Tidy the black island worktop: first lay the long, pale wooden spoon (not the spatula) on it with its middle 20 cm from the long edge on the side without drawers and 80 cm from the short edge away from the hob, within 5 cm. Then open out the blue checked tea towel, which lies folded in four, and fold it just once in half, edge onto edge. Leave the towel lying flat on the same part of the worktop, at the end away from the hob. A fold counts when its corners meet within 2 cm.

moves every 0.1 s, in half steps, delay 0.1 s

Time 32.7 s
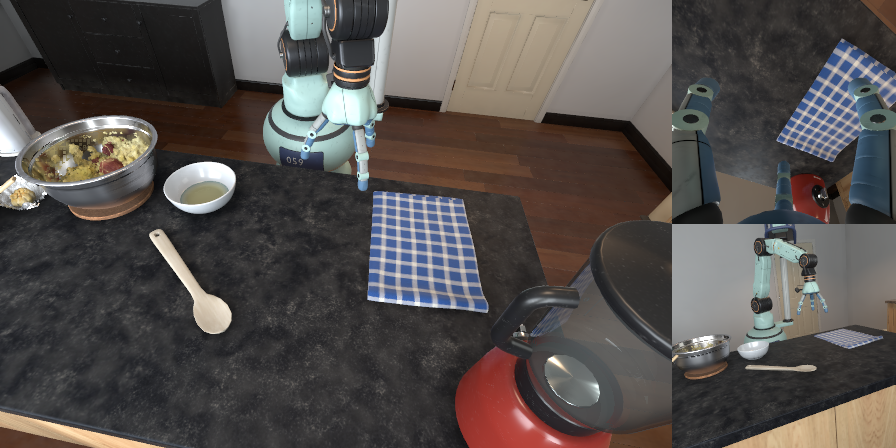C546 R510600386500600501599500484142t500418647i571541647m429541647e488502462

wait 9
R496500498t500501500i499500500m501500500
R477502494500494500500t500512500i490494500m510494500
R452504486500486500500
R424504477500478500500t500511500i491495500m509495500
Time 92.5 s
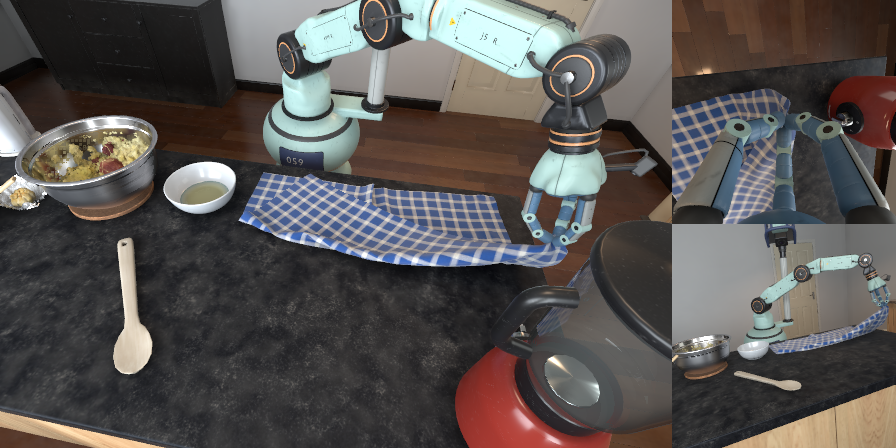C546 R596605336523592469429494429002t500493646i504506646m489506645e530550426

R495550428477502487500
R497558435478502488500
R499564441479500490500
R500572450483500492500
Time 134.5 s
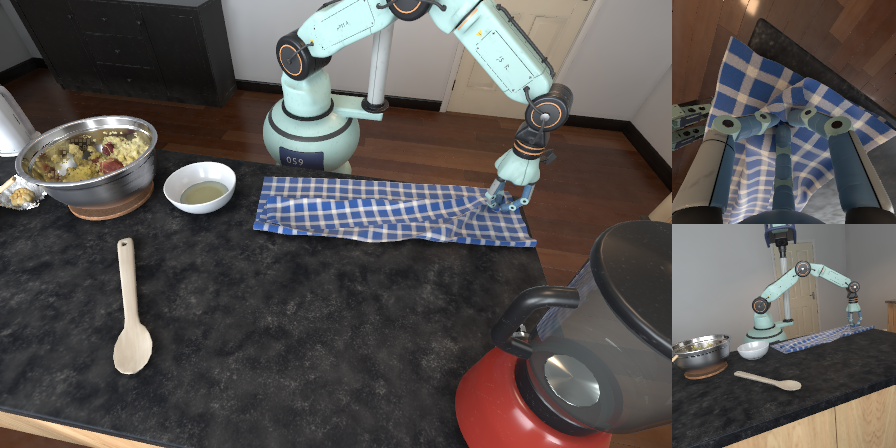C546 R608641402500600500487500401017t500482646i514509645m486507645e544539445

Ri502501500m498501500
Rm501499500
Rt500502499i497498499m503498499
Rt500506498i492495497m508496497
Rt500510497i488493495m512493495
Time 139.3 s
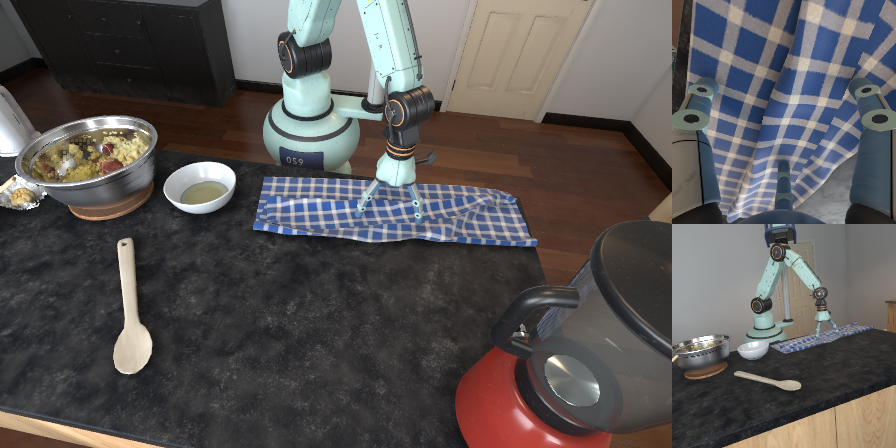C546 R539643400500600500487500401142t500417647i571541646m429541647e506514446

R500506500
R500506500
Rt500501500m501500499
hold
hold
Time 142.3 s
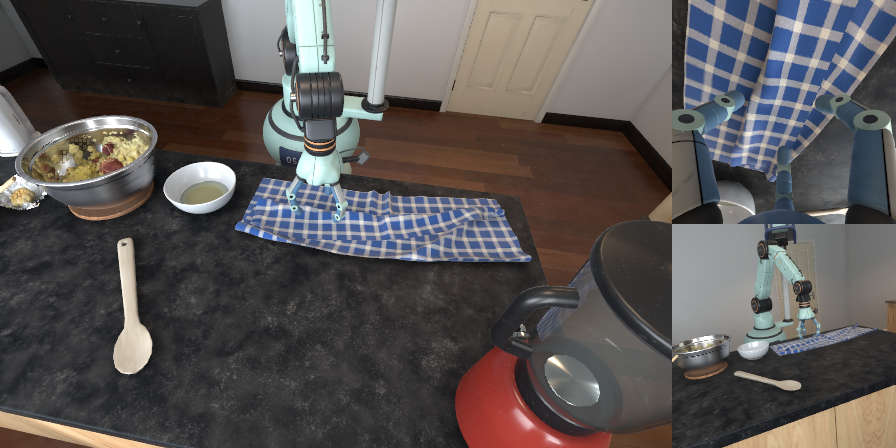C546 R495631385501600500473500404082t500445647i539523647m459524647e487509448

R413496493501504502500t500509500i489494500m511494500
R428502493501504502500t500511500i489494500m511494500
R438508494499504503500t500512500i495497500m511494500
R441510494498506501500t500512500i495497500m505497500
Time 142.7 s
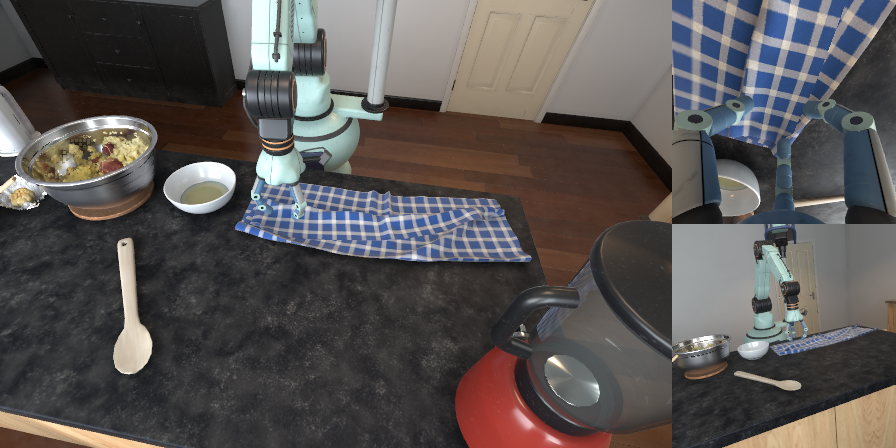C546 R475631383501600500470501405053t500459647i526515647m473516647e479510447

R442510496500506500500t500513500i497498500m504497500
R450508498501504502500t500505499i496498499m504498499
R463506496t500512496i483490493m518490493
R483504497t500502499i497498499m503499499
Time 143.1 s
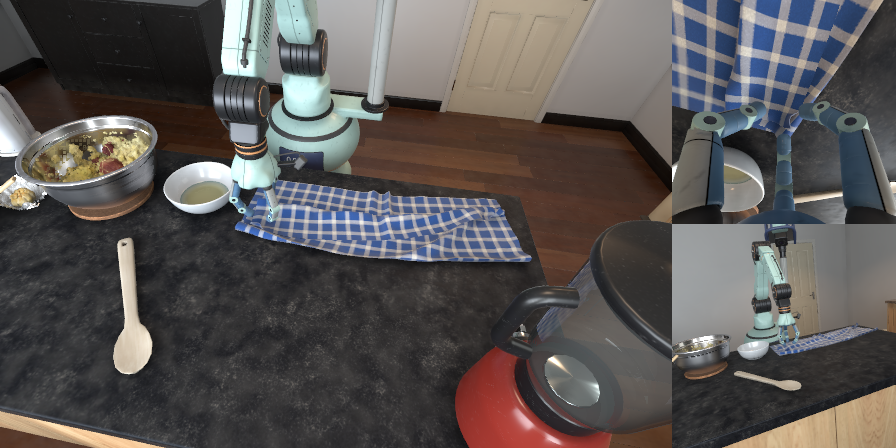C546 R465632383501600501467501406040t500469646i523513646m477513647e475511446

Rt500510498i490494496m509494496
Rt500498502i507504503m493504503
Rt500500502i507504503m493504503
R497502499500502500500t500497502i505503503m495503503
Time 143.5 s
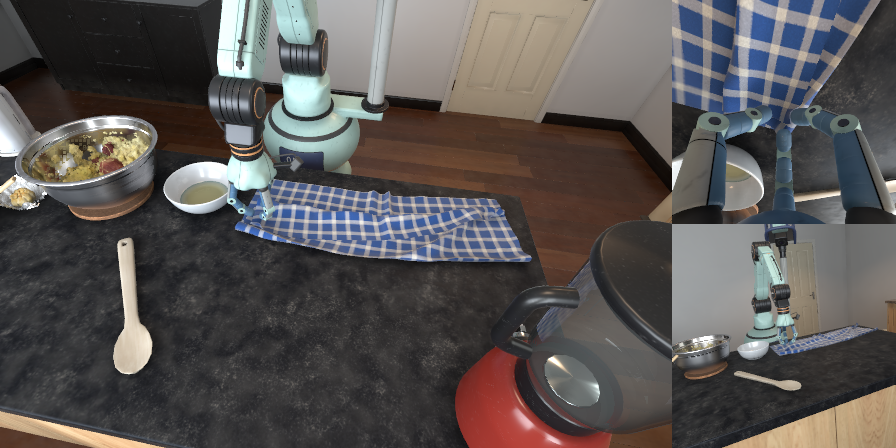C546 R464633382500600500467501406026t500475645i516510644m483510644e474511445

R491510494500508500500t500502499i497498499m503498499
R485518488498510501500t500501500i499499500m501499500
R484522487498510501500t500502500i501501500m499500500
R487524492500510500500i503502501m497502501
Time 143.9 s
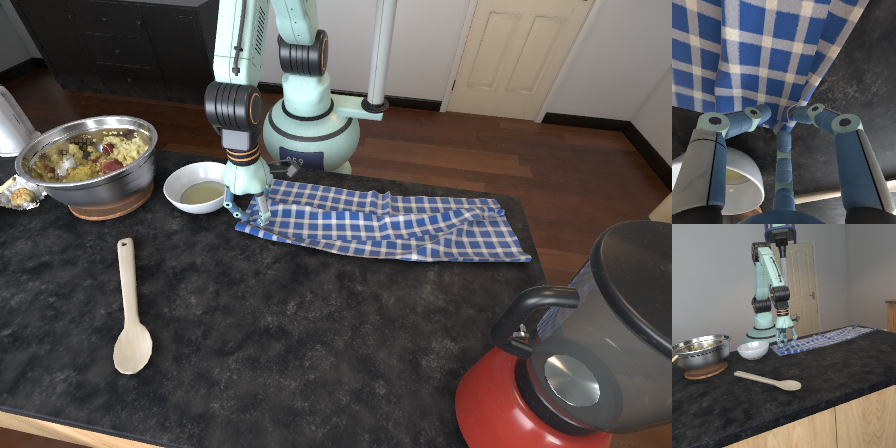C546 R461636380500600500461500408030t500475646i519511646m481511646e473513442

R492522496
R496520498498504501500
R497510499
hold
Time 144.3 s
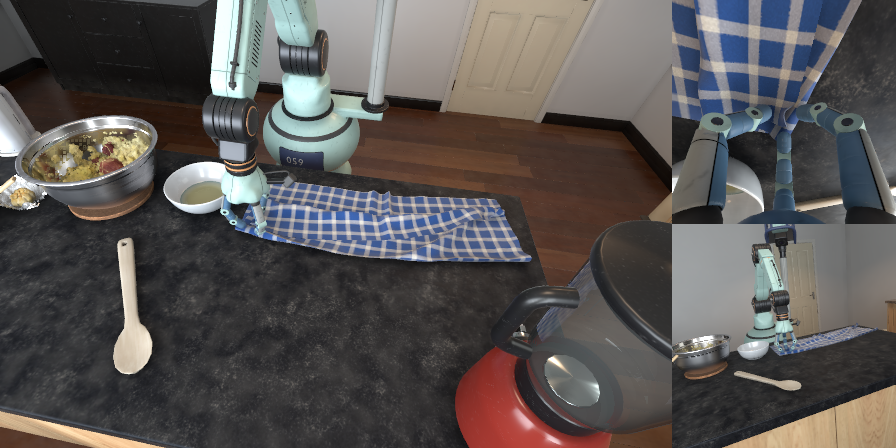C546 R460640380500600500458500409032t500476646i521512646m479512646e472515440

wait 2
Rt500505500i496498500m504498500
hold
Rt500505500i496498500m504497500
Rt500505500i496497500m504497500
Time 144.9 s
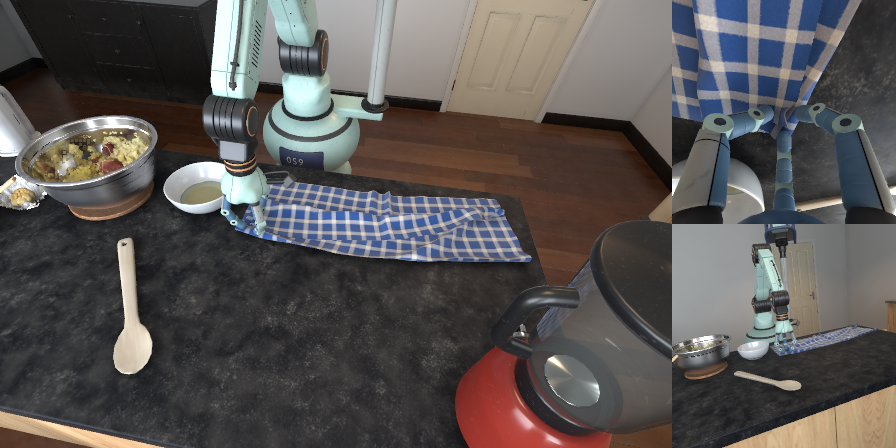C546 R460640380500600499458499409027t500479647i519511647m481511647e472515440

Rt500505500i496497500m504497500
Rt500505500i496497500m505498500
Rt500505500i496498500m505498500
Rt500505500i496498500m505498500
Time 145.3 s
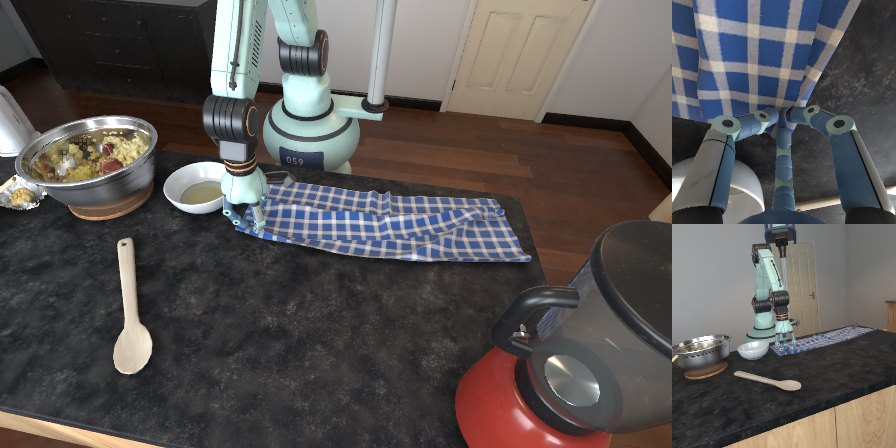C546 R460640380500600499458499409016t500485647i514508647m486508647e472515440

Rt500505500i496498500m505497500
Rt500505500i495497500m505497500
Rt500505500i495497500m505497500
Rt500505500i495497500m505497500
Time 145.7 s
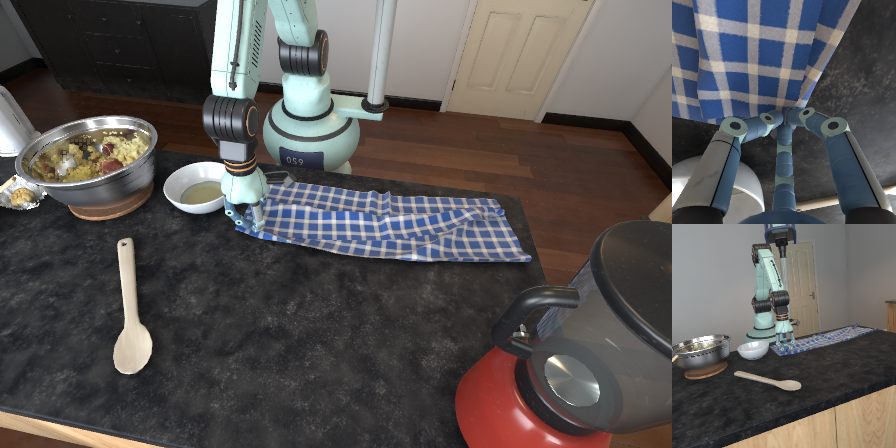C546 R460640380500600499458499409005t500490647i510506647m491506647e472515440

Rt500506499i495497499m505496499
Rt500507499i494496499m506495499
Rt500502499m507495499
Rt500502498i494495499
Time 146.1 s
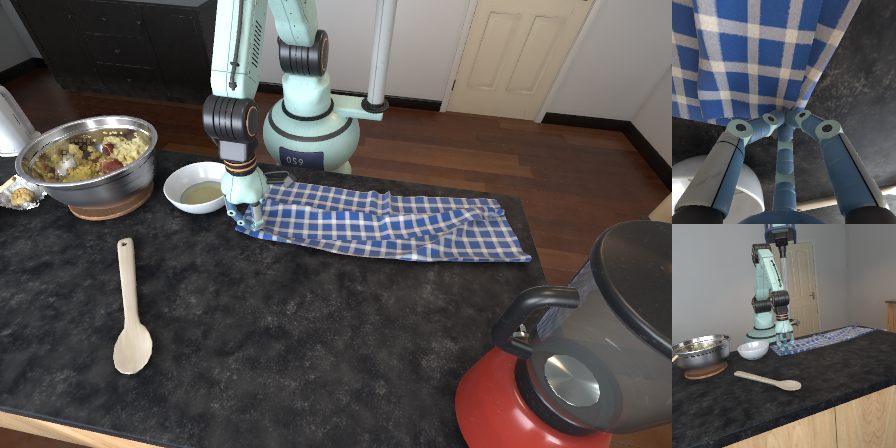C546 R460640380500600499458499409000t500492648i507505648m494505649e472515440

Rt500512494i489492493m512491492
Rt500523487i477486482m524485480
Rt500531480i468481470m533480468
Rt500531480i468480469m533480468
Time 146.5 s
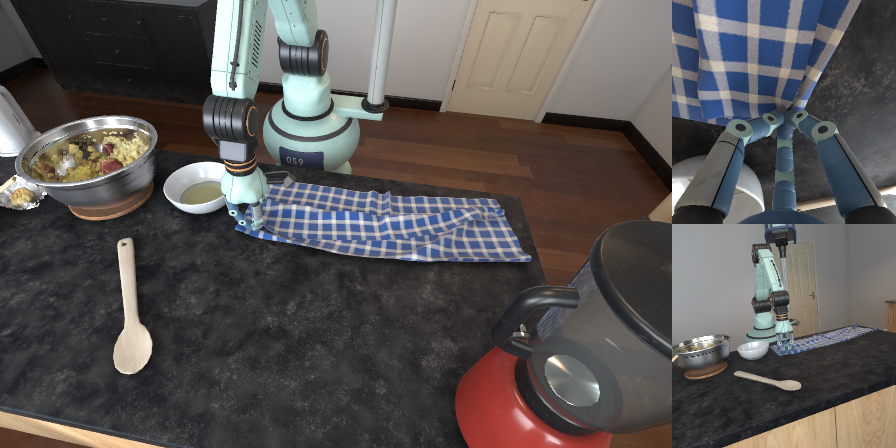C546 R460640380500600499458499409000t500492648i506504648m495504649e472515440

Rt500530480i470481471
hold
hold
hold
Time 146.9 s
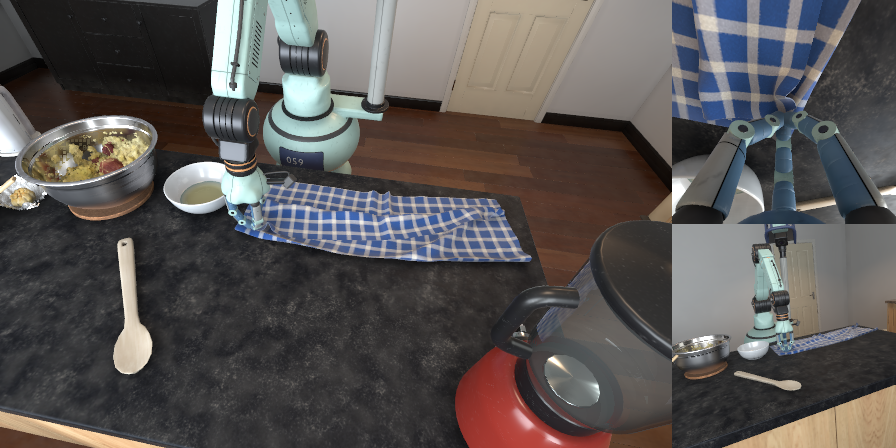C546 R460640380499600500458499409000t500494648i504502647m495502648e472515440

hold
hold
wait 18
R497480492500498500500
R492458484
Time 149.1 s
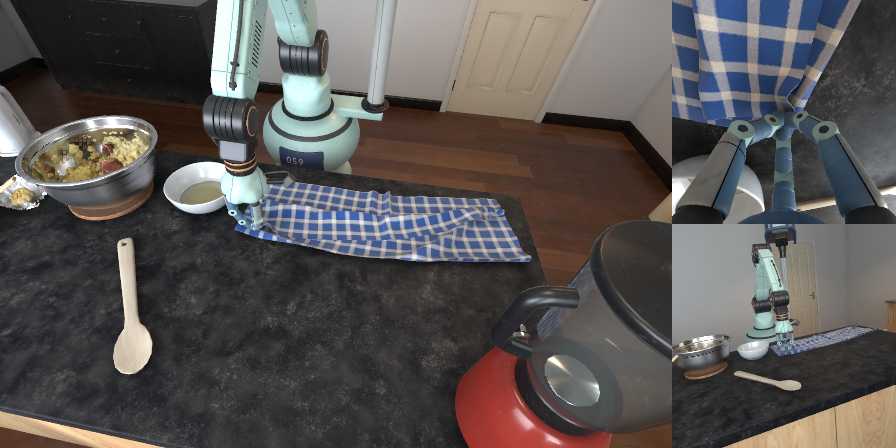C546 R460639380500600500458499409000t500494648i504503647m495502648e472515440

R489438481500494500500
R488432482502492499500
R492454488
R497486495500498500500t500509495i490493494m511494493
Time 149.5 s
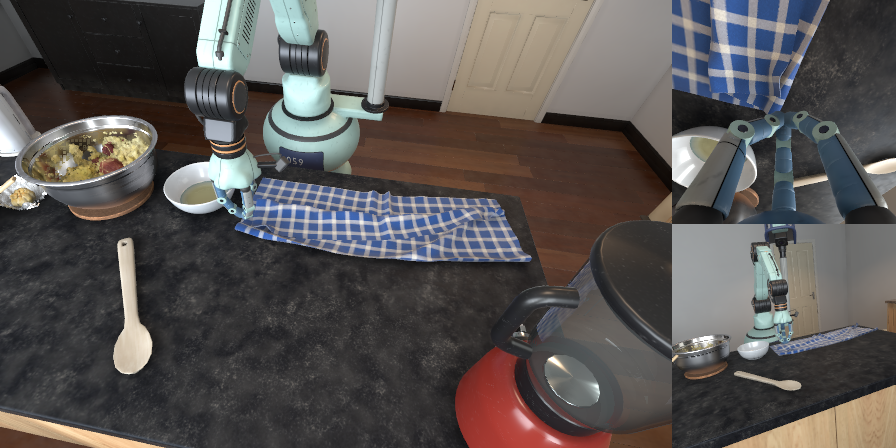C546 R458626376500600500462500408000t500494648i504503647m495502648e472512444

Rt500507496i493494495m508495494
Rt500505496i495495496m506496495
Rt500505497i496496497m505497496
Rt500504497i497496497m504497497
R501502502500498500500t500505497i496496497m504497497
R505504504500492500500t500500498i501499498m499500498
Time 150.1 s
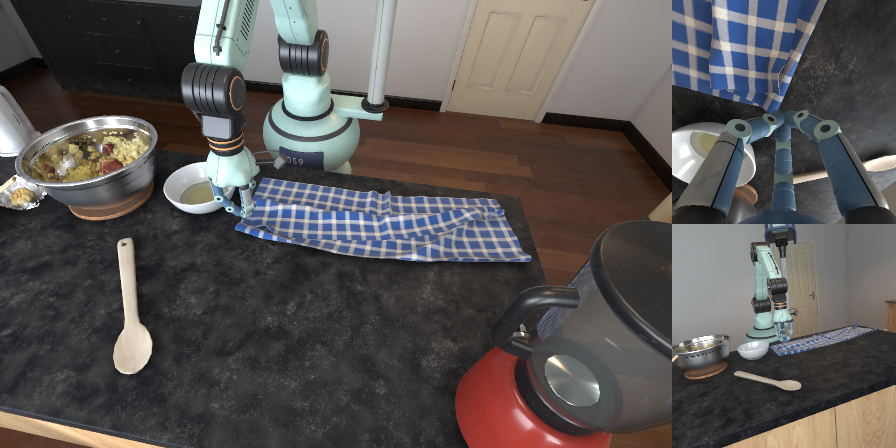C546 R457626375500600500463500407000t500492648i506503647m493503647e472512444

R509508506500484500500t500490499i511505499m490505499
R510510508500480500500t500484499i517508500m484509500
R508512509500478500500t500484500i516509501
R509512510500478500500i510506501
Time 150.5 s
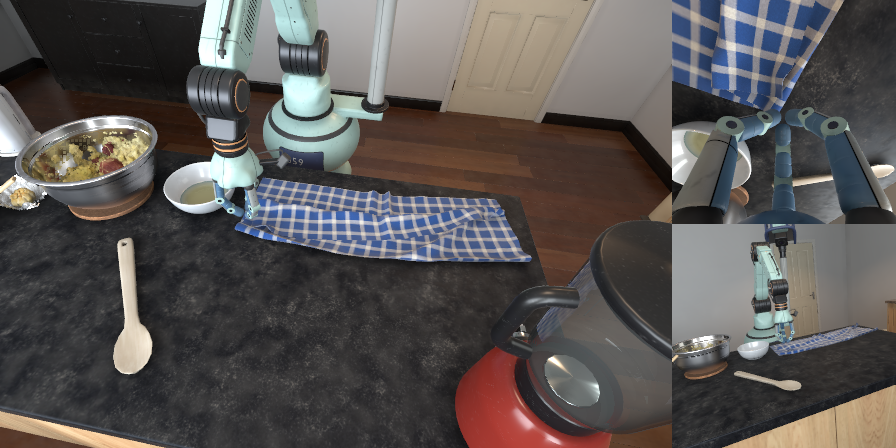C546 R459628377500600500474500403021t500481646i516508646m484508646e473512444

R509512510500478500500t500497500i503503500m496503500
R509512510500478500500
R510512508500478500500m500501500
R510512508500478500500
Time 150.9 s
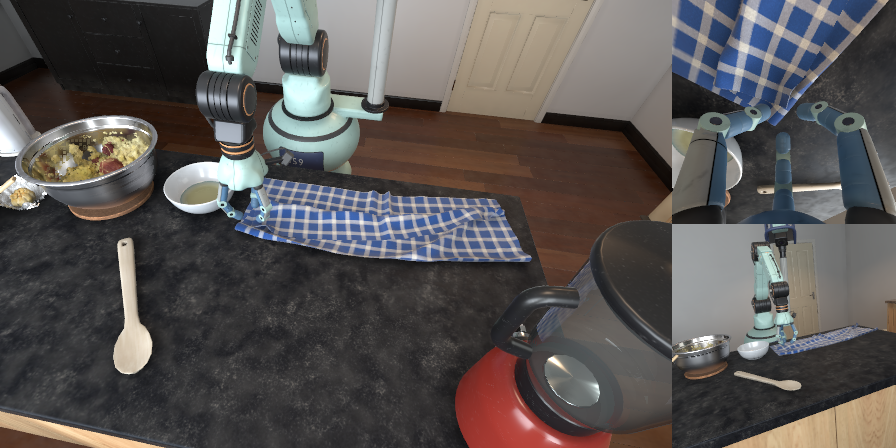C546 R461630379500600500489500401034t500475647i522512647m478512647e474512445

R509512510500478500500m501500500
R509512510500478500500t500501500i499500500
R510514508500480500500
R509524506502484499500m501500500
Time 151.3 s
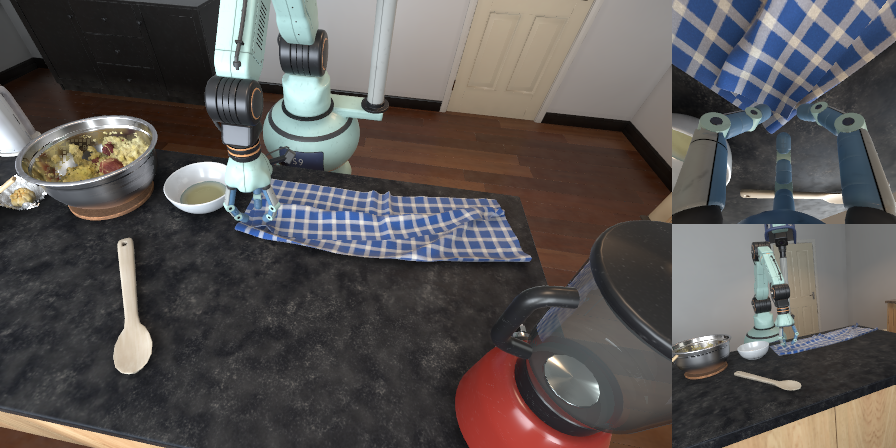C546 R464633381500600499508499400034t500475646i522512647m478512647e474512444

R505532504500490500500
R502536503500494500500
R501532502
R500518500
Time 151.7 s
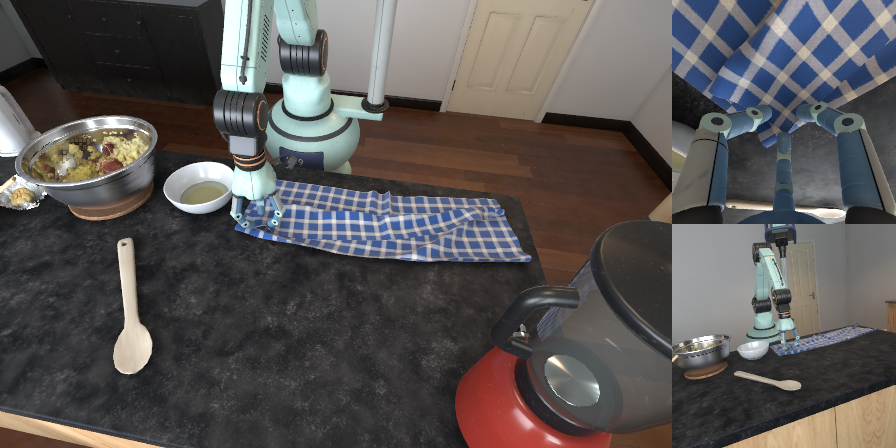C546 R465640382500600500515500401033t500476646i521512646m479512647e474515440

hold
hold
hold
hold
R500502500
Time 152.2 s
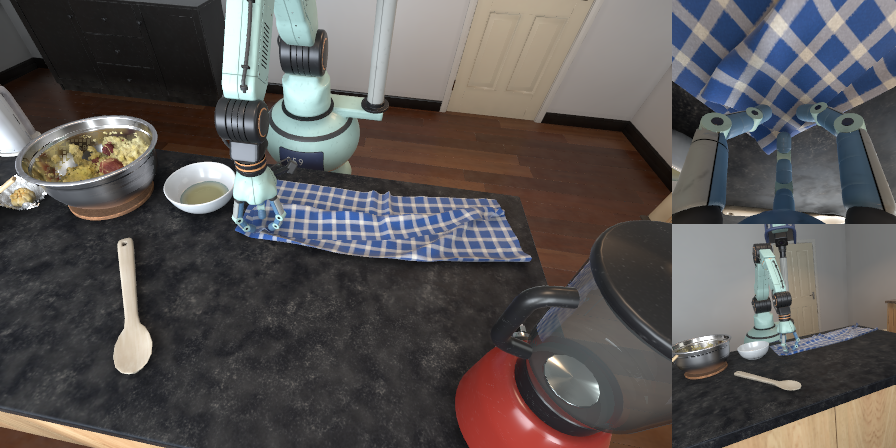C546 R465641382500600500515500401032t500476646i521512646m479512647e474515440

R500504500
R500504500
R500504500
hold
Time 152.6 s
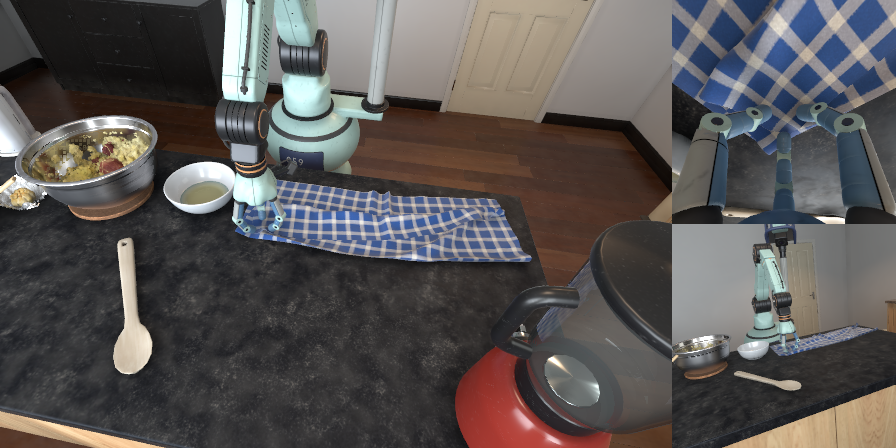C546 R465642382500600500515500401032t500476646i521512646m479512647e474515440

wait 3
R500502500
R500504500
R500504500
hold
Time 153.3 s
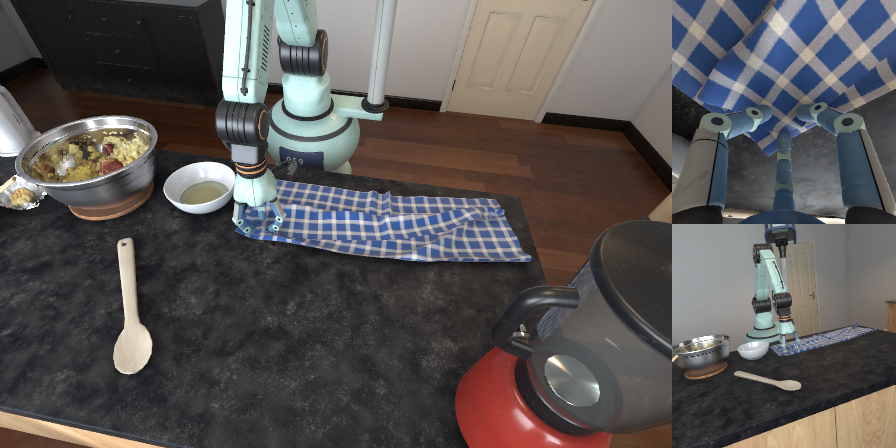C546 R465643382500600500515500401032t500476646i521512646m479512647e474516439

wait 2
Rt500505500i496498500m505497500
R500504500
hold
Rt500505500i496498500m505497500
Rt500505500i496498500m505497500
